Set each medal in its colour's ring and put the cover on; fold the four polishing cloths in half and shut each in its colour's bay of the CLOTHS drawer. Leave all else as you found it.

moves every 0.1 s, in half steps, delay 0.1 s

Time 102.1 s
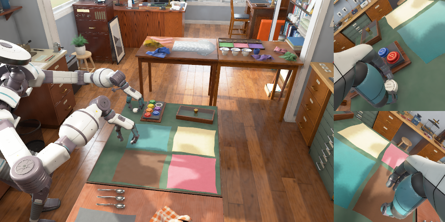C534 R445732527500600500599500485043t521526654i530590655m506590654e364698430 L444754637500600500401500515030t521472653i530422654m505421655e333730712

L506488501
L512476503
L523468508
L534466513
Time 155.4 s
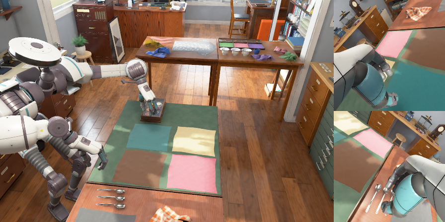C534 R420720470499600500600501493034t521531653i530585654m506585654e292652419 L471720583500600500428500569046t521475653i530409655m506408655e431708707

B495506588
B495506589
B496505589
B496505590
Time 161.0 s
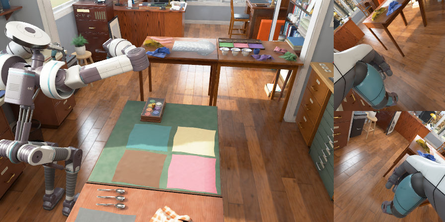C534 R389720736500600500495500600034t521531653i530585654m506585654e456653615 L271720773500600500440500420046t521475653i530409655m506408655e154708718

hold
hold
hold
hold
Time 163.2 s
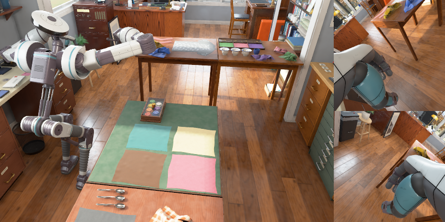C534 R396720808500600500493500600034t521531653i530585654m506585654e464653685 L277720843500600500442500419046t521475653i530409655m506408655e160708783

B572512502
B570512502
B567511502
B563511502
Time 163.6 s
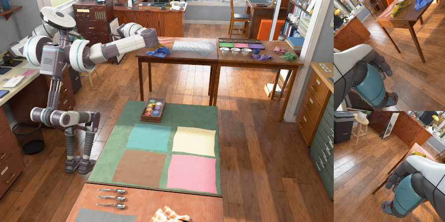C534 R398720840500600499492501600034t521531653i530585654m506585654e468652716 L279720873500600499442500418046t521475653i530409655m506408655e163708812

B558510502
B553509502
B548508502
B542507502
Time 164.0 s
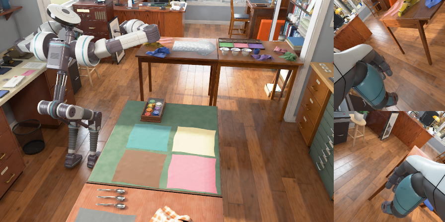C534 R400720864500600499492501600034t521531653i530585654m506585654e470652743 L280720897500600499443499418046t521475653i530409655m506408655e165708837

B535506501
B527504501
B519503501
B511502501
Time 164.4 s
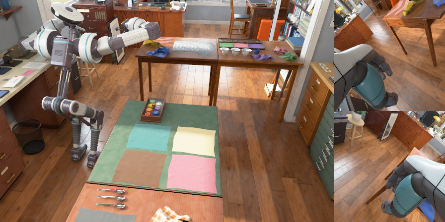C534 R401720879500600499491501600034t521531653i530585654m506585654e472652759 L281720912500600499443499418046t521475653i530409655m506408655e166708852

hold
hold
hold
hold
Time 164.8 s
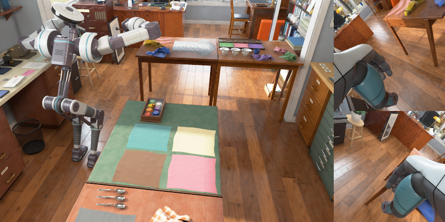C534 R401720880500600499491500600034t521531653i530585654m506585654e472652762 L281720913500600500443500418046t521475653i530409655m506408655e166708854

hold
hold
Re502510502
Re506524502
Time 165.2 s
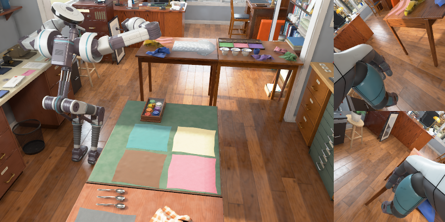C534 R401720880500600499491500600034t521531653i530585654m506585654e472653762 L281720913500600500443500418046t521475653i530409655m506408655e166708854

Re508538503
Re508540503
Re506534504
Re506530502
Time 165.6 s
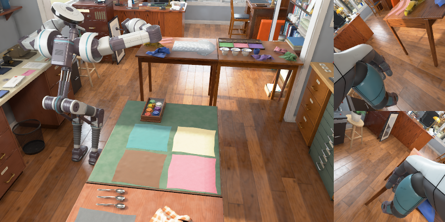C534 R401720880500600500491500600034t521531653i530585654m506585654e473659762 L281720913500600500443500418046t521475653i530409655m506408655e166708854

Re506532502
Re504532504
Re504530504
Re502530506
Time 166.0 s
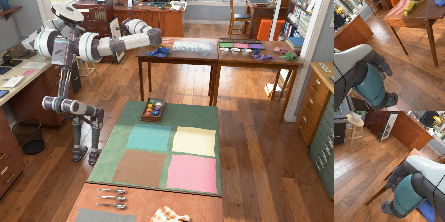C534 R401720880500600500491500600034t521531653i530585654m506585654e474666763 L281720913500600500443500418046t521475653i530409655m506408655e166708854

Re502532506
Re504530502
Re502526504
Re502526506
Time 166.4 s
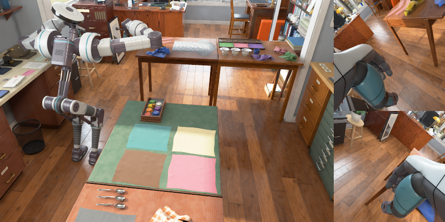C534 R401720880500600500491500600034t521531653i530585654m506585654e475672764 L281720913500600500443500418046t521475653i530409655m506408655e166708854

Re502528506 Le502500500
Re500528504
Re500530506
Re500530506 Le498498500
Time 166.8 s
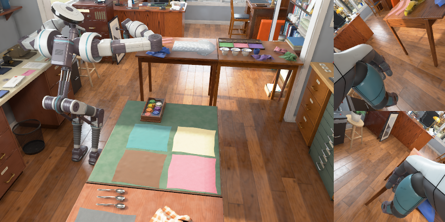C534 R401720880500600500491500600034t521531653i530585654m506585654e475678765 L281720913500600500443500418046t521475653i530409655m506408655e166708854

Re499530508
Re500526504
Re500528504
Re498530506
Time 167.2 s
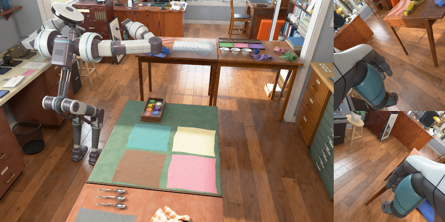C534 R401720880500600500491500600034t521531653i530585654m506585654e475684766 L281720913500600500443500418046t521475653i530409655m506408655e166707854

Re498530506
Re498532506
Re498534506
Re497534508
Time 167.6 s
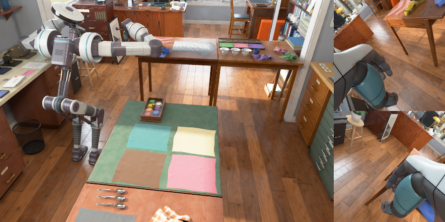C534 R401720880499600500491500600034t521531653i530585654m506585654e475690767 L281720913500600500443500418046t521475653i530409655m506408655e166707854

Re497536508
Re495538510
Re493538513
Re493538513
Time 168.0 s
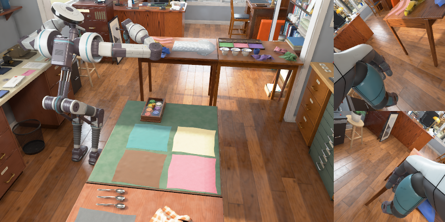C534 R401720880499600500491500600034t521531653i530585654m506585654e474697769 L281720913500600500443500418046t521475653i530409655m506408655e166708854

Re491542515
Re489544515
Re487544517
Re485544519
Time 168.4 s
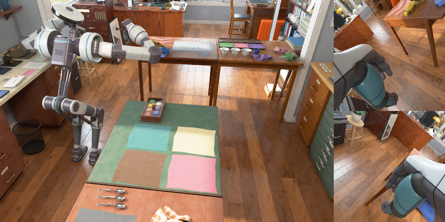C534 R401720880499600500491500600034t521531653i530585654m506585654e472706771 L281720913500600500443500418046t521475653i530409655m506408655e166708854

Re487544515
hold
hold
hold
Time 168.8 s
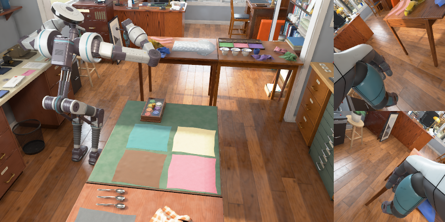C534 R401720880500600500491500600034t521531653i530585654m506585654e470714774 L281720913500600500443500418046t521475653i530409655m506408655e166707854

hold
E501500
E515500
E542502
E576504
E608506
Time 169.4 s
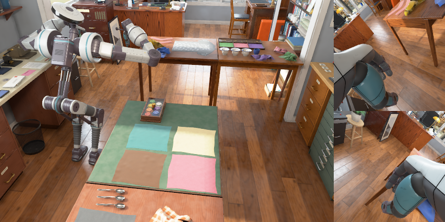C534 R401720880500600500491500600034t521531653i530585654m506585654e470714774 L281720913500600500443500418046t521475653i530409655m506408655e166707854

E630507
E637507
E630507
E607506
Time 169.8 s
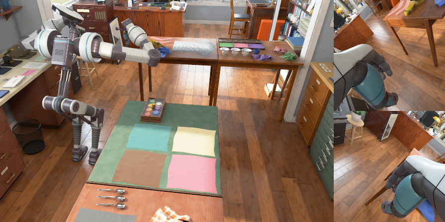C534 R401720880500600500491500600034t521531653i530585654m506585654e470714774 L281720913500600500443500418046t521475653i530409655m506408655e166707854

E573504
hold
hold
hold
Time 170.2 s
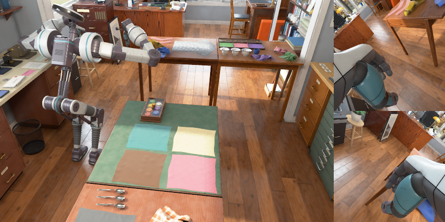C534 R401720880500600500491500600034t521531653i530585654m506585654e470714774 L281720913500600500443500418046t521475653i530409655m506408655e166707854

hold
hold
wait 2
B500500498
B501501493
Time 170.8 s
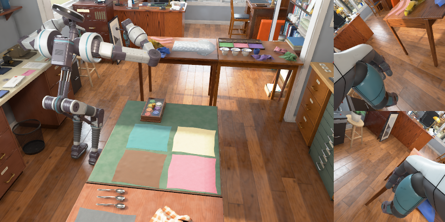C534 R401720880500600500491500600034t521531653i530585654m506585654e470714774 L281720913500600500443500418046t521475653i530409655m506408655e166707854

B502503485
B504505478
B505506470
B506507463
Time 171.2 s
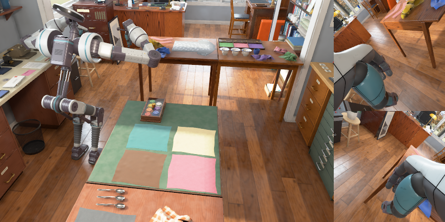C534 R406720877500600500496500600034t521531653i530585654m506585654e470714769 L288720915500600500439500421046t521475653i530409655m506408655e169707860

B508508456
B509509450
B510511444
B511512439
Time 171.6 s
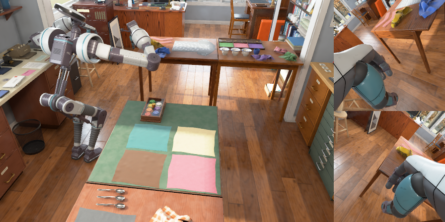C534 R421720865500600500509500600034t521531653i530585654m506585654e470714751 L309720919500600500429500430046t521475653i530409655m506408655e183707879

B512512434
B513513429
B514514424
B514515420
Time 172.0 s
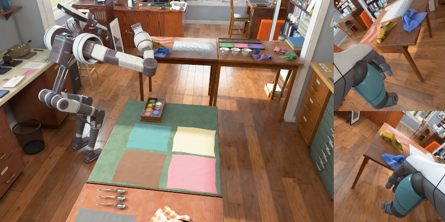C534 R440720845500600500529500596034t521531653i530585654m506585654e465714725 L340720920500600500417500445046t521475653i530409655m506408655e207707905

B515515418
B516515416
B516515414
B516516413
